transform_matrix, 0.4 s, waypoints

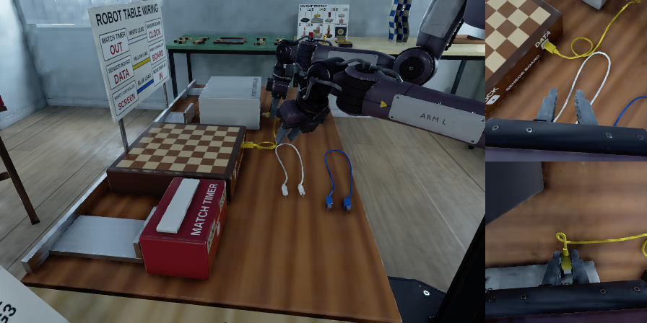R 500 -401 824, 20 1 -98, -7 100 0, 14. L 452 -106 876, 35 -39 -85, -81 -58 -7, 27. Base. Camera 459 613 1216, 12 -86 -50, -99 -14 -1
right matrix: -0.977 -0.069 0.203 0.500 -0.068 0.998 0.012 -0.401 -0.204 -0.002 -0.979 0.824; gripper: 0.014
left matrix: 0.470 -0.809 0.354 0.452 -0.712 -0.584 -0.390 -0.106 0.522 -0.068 -0.850 0.876; gripper: 0.027
base: 0.000 0.000 0.000

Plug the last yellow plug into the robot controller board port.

right matrix: -0.977 -0.068 0.204 0.504 -0.068 0.998 0.009 -0.415 -0.204 -0.005 -0.979 0.822; gripper: 0.000
left matrix: 0.560 -0.774 0.297 0.451 -0.685 -0.633 -0.360 -0.106 0.467 -0.002 -0.884 0.873
